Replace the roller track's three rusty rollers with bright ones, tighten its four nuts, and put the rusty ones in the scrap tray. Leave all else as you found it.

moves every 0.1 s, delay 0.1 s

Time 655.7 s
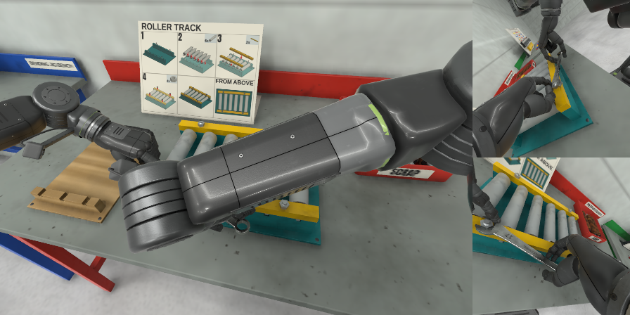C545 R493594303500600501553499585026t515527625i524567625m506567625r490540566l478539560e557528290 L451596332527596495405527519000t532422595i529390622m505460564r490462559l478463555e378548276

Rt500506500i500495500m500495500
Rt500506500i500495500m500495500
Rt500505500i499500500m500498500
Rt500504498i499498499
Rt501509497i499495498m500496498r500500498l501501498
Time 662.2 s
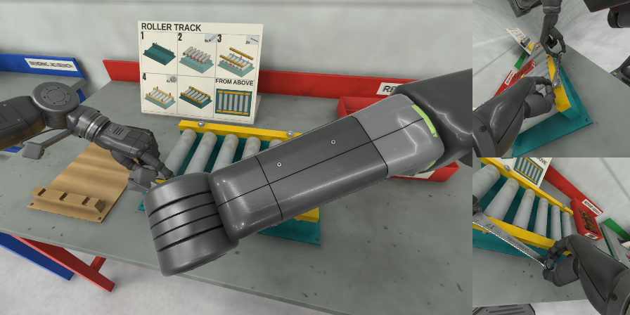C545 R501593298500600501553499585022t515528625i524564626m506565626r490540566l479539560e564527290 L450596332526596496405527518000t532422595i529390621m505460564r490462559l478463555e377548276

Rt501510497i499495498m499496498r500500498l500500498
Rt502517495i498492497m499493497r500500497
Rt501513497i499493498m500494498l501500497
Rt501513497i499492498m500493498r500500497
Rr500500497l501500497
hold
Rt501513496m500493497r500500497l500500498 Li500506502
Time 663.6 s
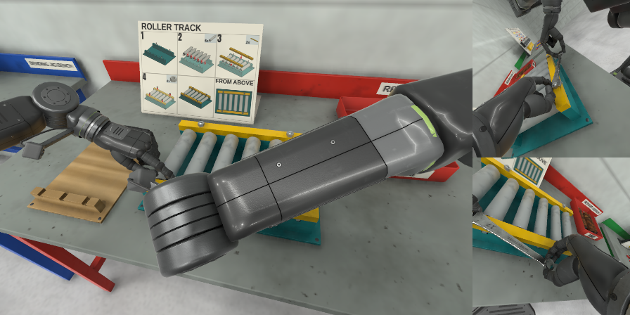C545 R501593298500600501553499585020t515530624i524563626m506564625r490540557l479540552e563527290 L450596332526596496405527518000t532422595i529390621m505460564r490462559l478463555e377548276

R497499494500504500500r500501499l500501499
R497499494500504500500t502515496i498491497m499492497
R496499493500504500500t502516495i498490497m499491497r500502499l500501499
R496499494500503500500t502518494i498489496m500490496
R498499495500502501500m500490496 Li499506502
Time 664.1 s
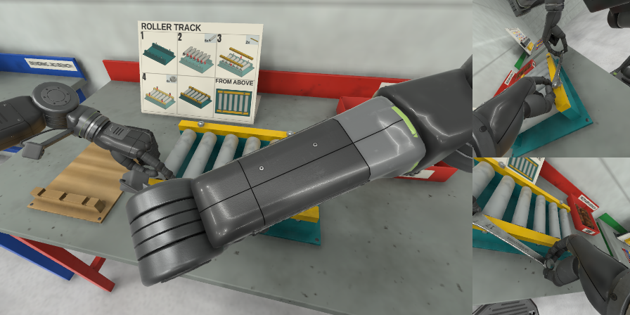C545 R499593295501600501559499581019t515530624i524564626m506565625r490542556l478541551e560528290 L450596331526596495405527518000t532422595i529390621m505460564r490462559l478463555e377548276

hold
R500499498
hold
hold
Li498506502
hold
Li498507502
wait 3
R499499497500501500500
R498499495500503500500
R497499494500504500500 Li499507503
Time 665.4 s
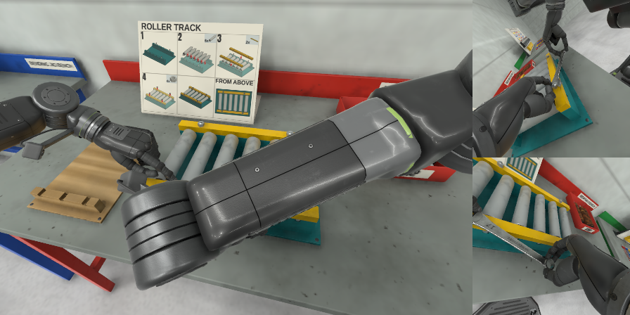C545 R499593295500600501560499580019t515531624i524564625m506565625r490543556l478542551e558528290 L450596331526596495405527519000t532422595i529390621m505460564r490462559l478463555e377548276

R496499493500504500500
R496500493500504500500
R496500494500503500500
R497499495500503500500
R498499496
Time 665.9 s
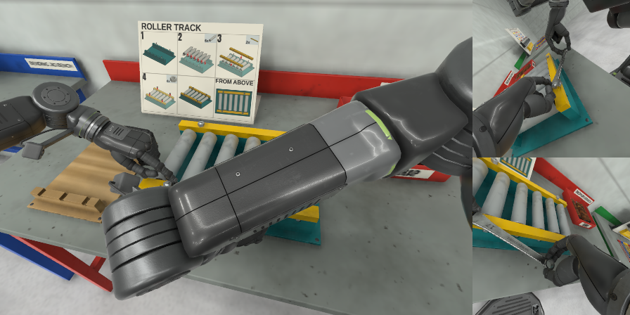C545 R497593293501600501565499576019t515531624i524564625m506565625r490543556l478542551e555528290 L450596331526596495405527519000t532422595i529389621m505460564r490462559l478463555e377548276

hold
Li498508502
hold
hold
Li498508503
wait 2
R499499498
R498499496500502500500
R496499494500503501500e493497499
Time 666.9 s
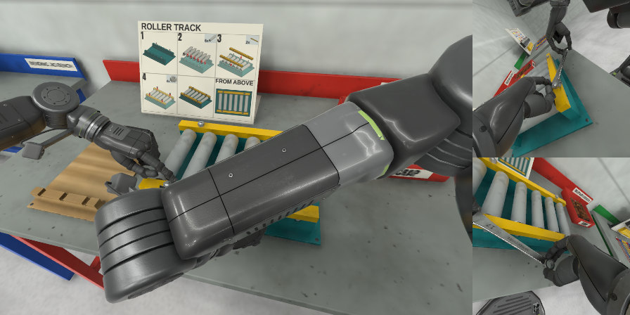C545 R496593292501600501567499574019t515531624i524564625m506565625r490543556l478542551e553528290 L450596331526596495405527519000t532422595i529390621m505460564r490462559l478463555e377548276

R495499494500504501500 Le500499500
R495499494500504500500e490493497
R495499494500503500500e490491497
R495500494500503500500e490492496 Li499508502
R497499496499503500500
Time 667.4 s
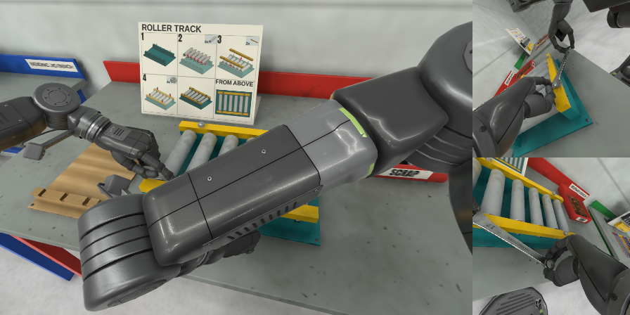C545 R494593290501600501571499570019t515531624i524564625m506565625r490543556l478542551e549526289 L450596332526596495405527519000t532422595i528390622m505460564r490462559l478463555e378547276

hold
R499499498500500501500t504517495i498489497m500489496
hold
hold
hold
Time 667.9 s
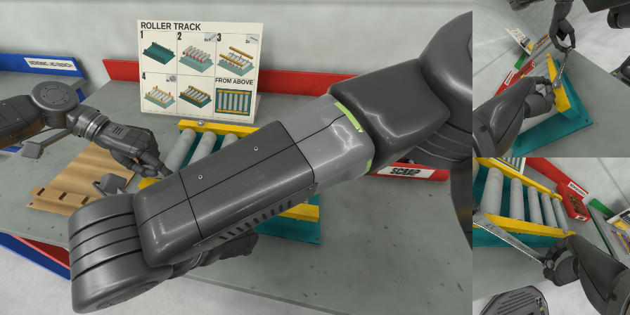C545 R494593289501600501573499569019t515531624i524564626m506565625r490543556l478542551e548524288 L450596331526596495405527519000t532422595i529391621m505460564r490462559l478463555e377548276

hold
R502499501500498500500t503521493i498486496m499486494
R504499503500497500500t505533485i497480493m499481491l500500501 Li498507503
Rt506537482i497479491m499479489
R502499500500499500500t506539481i496479491m499478489
Ri496481492
R500499500t505536483i496483493m496480490l500500499
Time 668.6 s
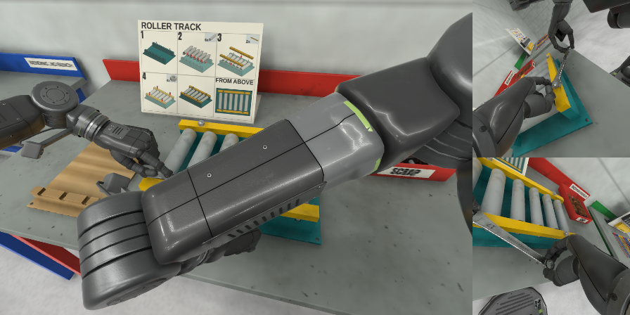C545 R495593290501600501571499571017t516531624i525561625m509564625r490543556l478542551e550524288 L450596331526596496405527519000t532422595i528390622m505460564r490462559l478463555e377548276

Rt505529488i497487496m494483493 Li499508502
Rm496484493
Rt506530487i497486495m499483492
Rt506534484i496484493m500481491
Rt507537482i496482492m499479490 Li499507503
Rt507539480i496481492m499478489
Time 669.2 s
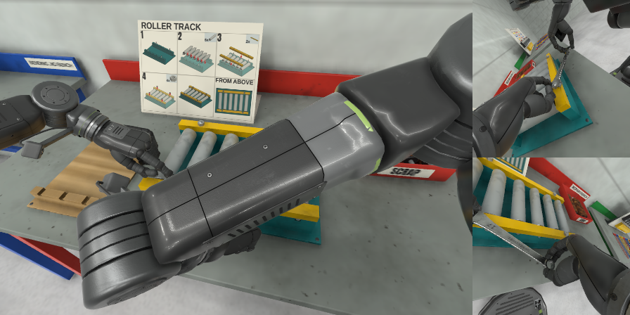C545 R495593290501600501570499571017t515531624i524561625m506564625r490543556l478542550e550524288 L450596331526596495405527519000t532422595i528390621m505460564r490462559l478463555e378548276

L501498499500500500500i500507503
Rm501479490 L500496499500500501500
L499495499
L499493499501500502500i499506501
L500492499i500502500
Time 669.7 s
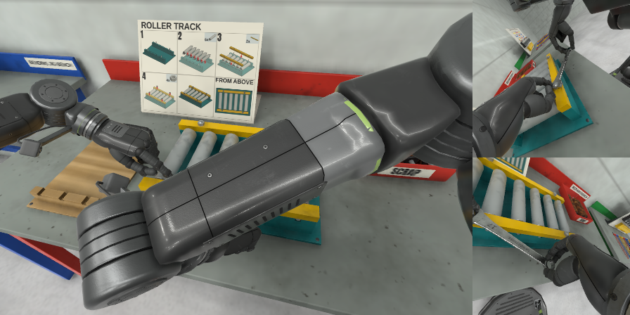C545 R495593290501600501570499571016t515531624i523561625m503563625r490543556l478542550e550524288 L450594331526596495405527518000t532422595i529394623m505460564r490462559l478463555e378547275

R501499499 L500494499i500499499
Rt507537481i497479491m503481490 Li500494498
Li500494498
hold
R499499500500500501500
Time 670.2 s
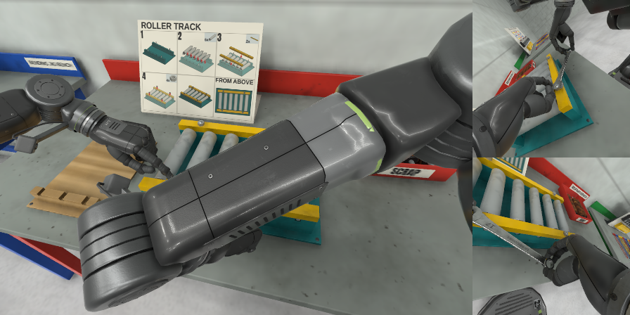C545 R495593290501600501570499571016t517532624i526562625m506562625r490543556l478542550e550524288 L450593331525597496405525519000t532422595i528392622m505460564r490462559l478463555e377547275

hold
hold
L501499500
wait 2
L500499499
hold
R499498501501500501500t503538481i493479491
R499498500503499503500
